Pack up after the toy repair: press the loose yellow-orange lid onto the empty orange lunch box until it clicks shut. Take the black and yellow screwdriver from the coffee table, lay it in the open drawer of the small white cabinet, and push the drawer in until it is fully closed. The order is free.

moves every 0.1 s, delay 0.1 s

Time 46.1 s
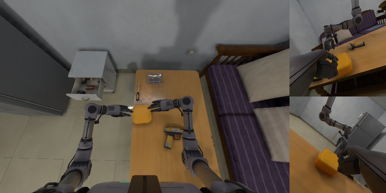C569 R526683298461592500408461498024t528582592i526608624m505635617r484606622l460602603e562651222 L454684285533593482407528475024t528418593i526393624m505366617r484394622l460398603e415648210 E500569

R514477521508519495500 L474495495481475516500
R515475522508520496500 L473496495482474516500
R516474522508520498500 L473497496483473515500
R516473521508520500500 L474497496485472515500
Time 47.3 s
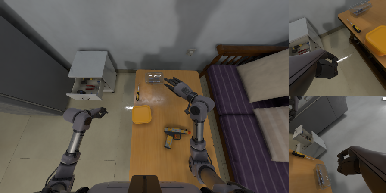C569 R546647325482582554432450553024t528582592i526608624m505635617r484606622l460602603e570651214 L420681279525587458503455411024t528418593i526393624m505366617r484394622l460398603e401641197 E500569

R512472511509511506500 L472500497501466511500
R508480507507507504500 L471500497502466510500
R504490504504504502500 L471499498505467509500
L471499498507467509500
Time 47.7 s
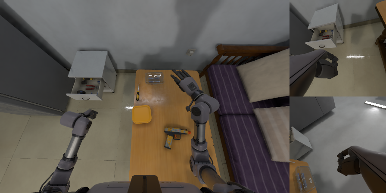C569 R551635330484574566445438556024t528582592i526608624m505635617r484606622l460602603e571651214 L409680279530591472552460424024t528418593i526393624m505366617r484394622l460398603e398638192 E500569

L471498498509466510500
L472498497510467509500
R501500500 L472498497512468509500
L472497497514469508500
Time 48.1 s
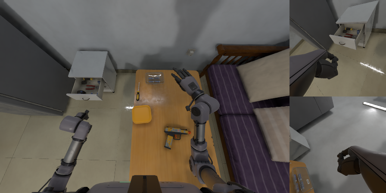C569 R552634331485573567447437556024t528582592i526608624m505635617r484606622l460602603e571651214 L396680279526597497585476454024t528418593i526393624m505366617r484394622l460398603e397636186 E500569

L473496498516470508500
L473495498517470508500
L474495498519470508500
L476494498520473507500
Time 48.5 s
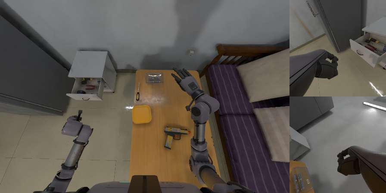C569 R552634331485573567447437556024t528582592i526608624m505635617r484606622l460602603e571651214 L384678279509596527599493492024t528418593i526393624m505366617r484394622l460398603e399636182 E500569

L481495498517479506500
L486496498513485505500
L493498499508491503500
hold
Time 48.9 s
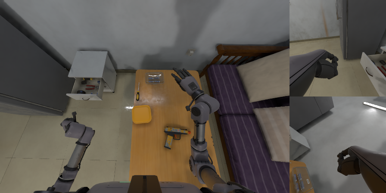C569 R552634331485573567447437556024t528582592i526608624m505635617r484606622l460602603e571651214 L375675279489586549598500522024t528418593i526393624m505366617r484394622l460398603e402636180 E500569

L500500501
hold
Lt500498499
Lt499503505m500501501r500502500
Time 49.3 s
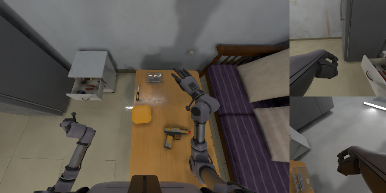C569 R552634331485573567447437556024t528582592i526608624m505635617r484606622l460602603e571651214 L374675280487585551597500525024t528418593i526393624m505366617r484394622l460398603e402637180 E500569

Lt496525523m500508504r502520501l502508504
Lt492558533m500517507r504551487l508536505
Lt489580524m500523507r505561457l512560485
Lt492563508m500518504r503540448l510552457
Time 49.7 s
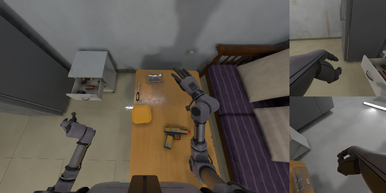C569 R552634331485573567447437556024t528582592i526608624m505635617r484606622l460602603e571651214 L374675279487585551597500525044t524443616i526394624m505375621r486420621l463412609e402637180 E500569

Lt495540496m500511501r500513462l504525455
Lt498518496r500502488l500504475
Lr500500495l500499491
Ll500499496 B500499499
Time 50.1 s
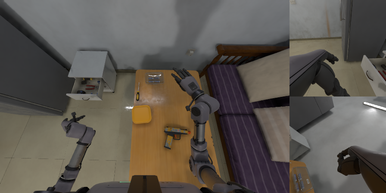C569 R552634331485573567447437556024t528582592i526608624m505635617r484606622l460602603e571651214 L374675279487585551597500525096t515511623i526394624m505394625r489461569l473463563e402637180 E500569

B503493493
B507481482
B511468468
B515455456
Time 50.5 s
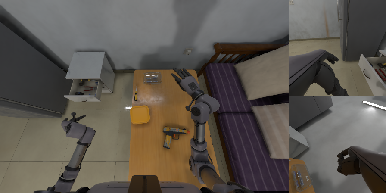C569 R551635330485573567447437556024t528582592i526608624m505635617r484606622l460602603e570651215 L374674279487585551597500525096t515512623i526394624m505394625r489460566l473462559e402637178 E500569

B518445447
B519440442
B519439440
B518442443
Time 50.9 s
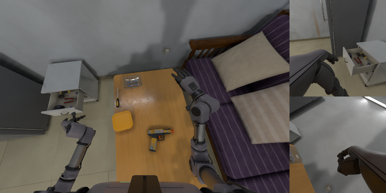C568 R552634331485573567447437556024t528582592i526608624m505635617r484606622l460602603e567651214 L375675280487585551597500525096t515512623i526394624m505394625r489460566l473462559e400637176 E500569

B517449450
B514458459
B510470470
B505485485
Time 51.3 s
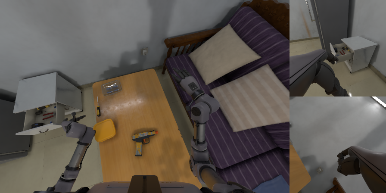C568 R552634331485573567446437556024t528582592i526608624m505635617r484606622l460602603e569651214 L375675280487585551597500525096t515512623i526394624m505394625r489460566l473462559e401637178 E500569

hold
hold
hold
hold
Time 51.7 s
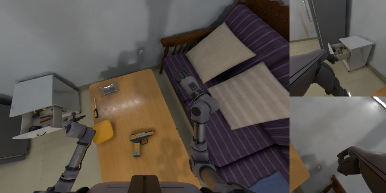C569 R551634331485573567447437556024t528582592i526608624m505635617r484606622l460602603e571651214 L374675279486585551597500525096t515512623i526394624m505394625r489460566l473462559e403637180 E500569

hold
hold
hold
L499500500m500501500
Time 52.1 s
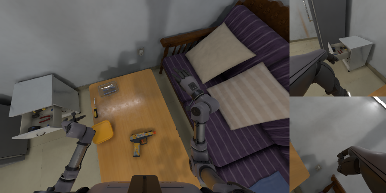C569 R552634331485573567447437556024t528582592i526608624m505635617r484606622l460602603e571651214 L375675279487585551597500525096t515512623i526394624m505394625r489460566l473462559e402637180 E500569

L506505505t500496501i500504501m500505500
L514511510t500493501i499507501m500508500
L521518516t500490501i499509500m500510500
L526522520t500490500i499507499m500510500
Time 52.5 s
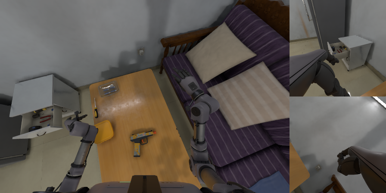C569 R552634331485573567447437556024t528582592i526608624m505635617r484606622l460602603e571651214 L378678282487585551597500525090t515507624i525403627m505400625r489460566l473462559e408640182 E500569

L527524522t500490500m500511500
L526526522t500490500i500505499m500511500
L522529519t500489500i499507500m500511500
L517532516t500489500i499510500m500510500
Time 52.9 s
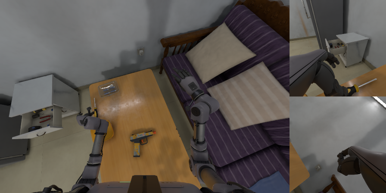C569 R552634331485573567447437556024t528582592i526608624m505635617r484606622l460602603e570651214 L389688291487585551597500525066t515494624i524410625m505414625r489460566l473462559e428649191 E500569

L510530511t500495500i499511500m500505500
L504526506t500497500i500505500m500505500
L500520503t500497500i500504500
L499516502i500503500
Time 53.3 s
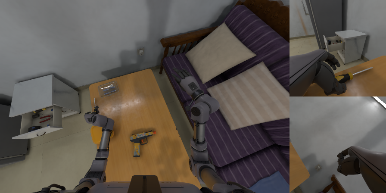C569 R552634331485573567447437556024t528582592i526608624m505635617r484606622l460602603e571651214 L393700295487585551597500525049t515486624i523421625m505423625r489460566l473462559e435651197 E500569

L499511502t500497500
L500508501t500489499i499506499m500506499r500500497l500500498
Lt499500500i500501500m500500501r500500499l500500501
Lt500502500i500499500r500500501l500500501
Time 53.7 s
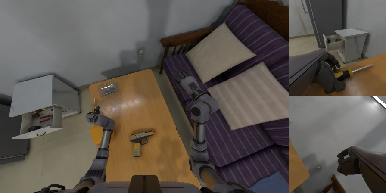C569 R552634331485573567447437556024t528582592i526608624m505635617r484606622l460602603e571651214 L392704296487585551597500525041t515481624i523425625m505425625r489460566l473462559e435652198 E500569

Lm500496501l500500501
Lt500501500r500500501
Lt500498500i500502500m500501500
Lt500495500i500505500m500506500
Lt500492500i499508500m500509500
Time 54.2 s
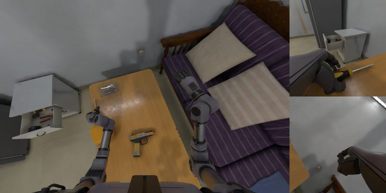C569 R552634331485573567447437556024t528582592i526608624m505635617r484606622l460602603e571651214 L392704296487585551597500525042t515482624i523424625m505426625r489460566l473462560e436652198 E500569

Lt500490500i499510500m500511500
Lt500489500i499511500m500511500
Lt500490500i500505500m500505500
Lt500503500i500505500m500499500
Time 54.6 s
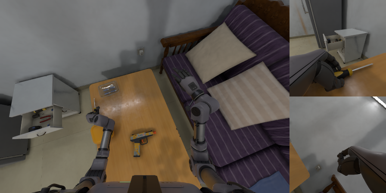C569 R552634331485573567447437556024t528582592i526608624m505635617r484606622l460602603e571651214 L392704296487585551597500525022t515473625i522436625m505436626r489460566l473462560e436652198 E500569

Lt500493498i500504499m500504498r500500499
Lt502479492i499510496m500511495r500500497l500500498
Lt503466486i499515494m500517493
Lt504464484i499517493m500517492r500500497l500500497
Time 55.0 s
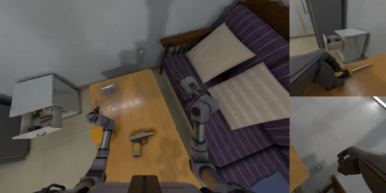C569 R552634331485573567447437556024t528582592i526608624m505635617r484606622l460602603e571651214 L392704296487585551597500525019t515472624i522438625m505437625r489460565l473462559e436652198 E500569

Lm500518492r500500497
Lt504466485r500500497l500500498
Lr500500497l500500498
Lr500499497l500500498
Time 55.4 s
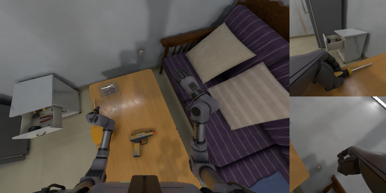C569 R552634331485573567447437556024t528582592i526608624m505635617r484606622l460602603e571651214 L392704296487585551597500525017t515470624i522438625m505437625r489460561l473462556e435652198 E500569

L500500500t503467486i499516494l500500498
L500492500t503468486m500517492r500499498l500499498
L500481500500501500500
L501459501500502501500t504470487i499513495r500499498l500499498
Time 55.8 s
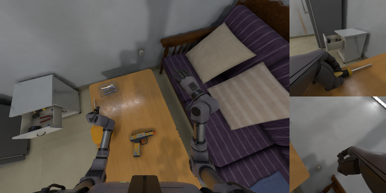C569 R552634331485573567447437556024t528582592i526608624m505635617r484606622l460602603e571651214 L393703296487585551597500525016t515470624i522440624m505437625r488459558l473462554e435652198 E500569

L503443502500505501500t504470488
L510446507500513500500t504471488r500499499l500499499
L516464510499521500500i499512496r500499499l500499499
L520481512499526501500m500517492l500499499
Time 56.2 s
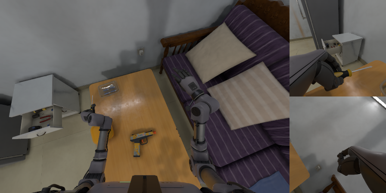C569 R552634331485573567447437556024t528582592i526608624m505635617r484606622l460602603e571651214 L395684297491585552599500516016t515470624i522440624m505437625r488458556l473461552e435651195 E500569

L521493513499527501500
L521498513499527501500t504472489
L521499514500527501500
L521499514500528501500
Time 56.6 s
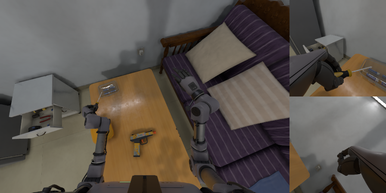C569 R552634331485573567447437556024t528582592i526608624m505635617r484606622l460602603e571651214 L404679302510586550598502479016t515470624i522440625m505437625r488457555l472460551e434650192 E500569

L522499514499528501500t503473490i499511496m500516493
L521499513499527501500
L521499514499527500500t503474490
L521499515499528500500i499510496
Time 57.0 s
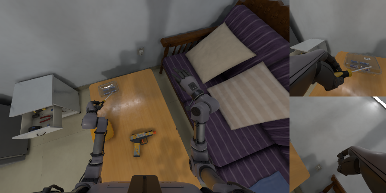C569 R552634331485573567447437556024t528582592i526608624m505635617r484606622l460602603e571651214 L414679308526587542582503443016t515470624i522440625m505437626r488457555l472460551e431650192 E500569

L521499515499528500500
L522499515499527500500
L523499516499528500500
L523499515499528500500
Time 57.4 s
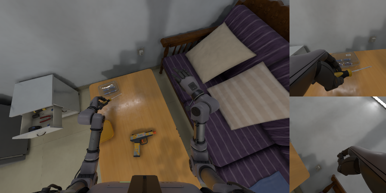C569 R552634331485573567447437556024t528582592i526608624m505635617r484606622l460602603e571651214 L423679313539588527554502416016t515470624i522440624m505437626r488457555l472460551e425650198 E500569

L522499515499528501500
L522499515499528501500
L523499516499527500500
L523499516498527500500
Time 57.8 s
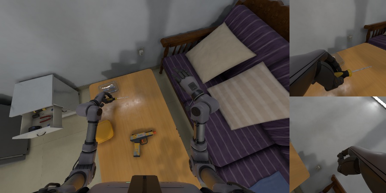C569 R552634331485573567447437556024t528582592i526608624m505635617r484606622l460602603e571651214 L432679318545589511521502402016t515470624i522440624m505437626r488457555l472460551e421650209 E500569

L523499516498527500500
L519499513499522500500
L514499509500516500500
L507500504499509500500
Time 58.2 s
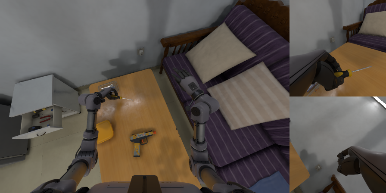C569 R552634331485573567447437556024t528582592i526608624m505635617r484606622l460602603e570651214 L442678324545589491480500402016t515470624i522440624m505437626r488457555l472460551e422649224 E500569

Lt502480493i500507498m500513494
L500499500500500500500t502481494i500506498
hold
hold
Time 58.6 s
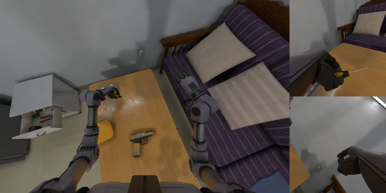C569 R552634331485573567447437556024t528582592i526608624m505635617r484606622l460602603e571651214 L444678325544589487473500404016t515470624i522440625m505437626r488457555l472460551e423648228 E500569

hold
Lt502479493i500507498 B501504502
L500500500t502478492m500513494 B504510507
Lt502477492m500514494 B507519512
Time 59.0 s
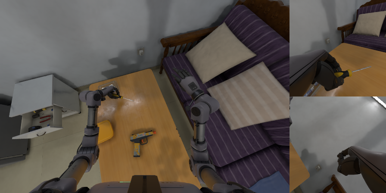C569 R552634331485573567447437556024t528582592i526608624m505635617r484606622l460602603e570651214 L444678325544589488473500404016t515470624i522440625m505437625r488457555l472460551e423648228 E500569

Li499508497 B510526517
Lm500514493 B512533521
B514541525
B516546529
